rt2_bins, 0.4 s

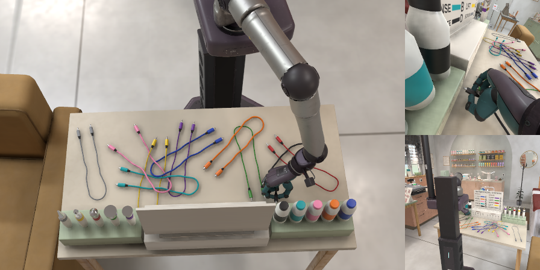R 538 37 828, 37 -8 -93, -22 -98 0, 2, tips 19 34 106, 18 57 108, 6 46 62, -10 44 55, -23 43 51. Base. Camera 1097 -319 2581, -44 8 -90, 22 98 -1

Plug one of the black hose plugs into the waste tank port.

0 132 128 126 129 133 134 254 128 128 128 128 128 128 128 128 128 128 128 128 128 128 128 128 128 128
